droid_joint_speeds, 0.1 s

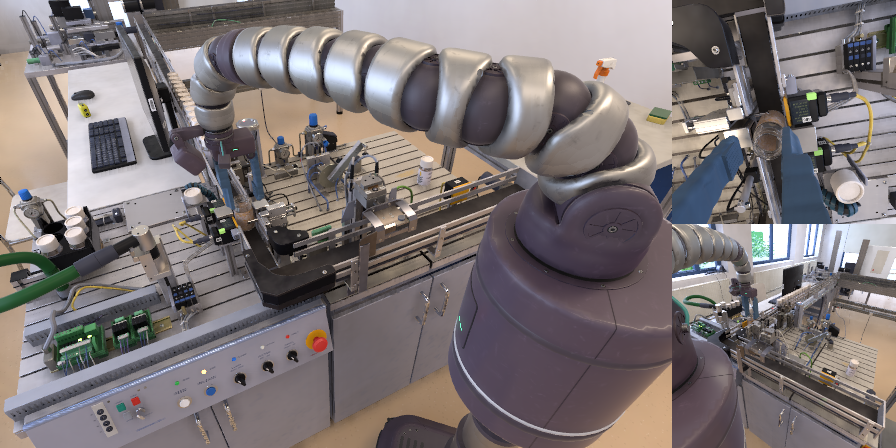R joints -3 29 12 3 -1 26 24, 718 -191 997, 2 -2 -100, 71 70 0, 56. Torso joints 405. Camera 219 498 1604, 24 -73 -64, -95 -31 -1

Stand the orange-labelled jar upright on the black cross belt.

[-0.01, -0.02, 0.02, 0.04, -0.03, -0.04, -0.02, 0.57, 0.000]
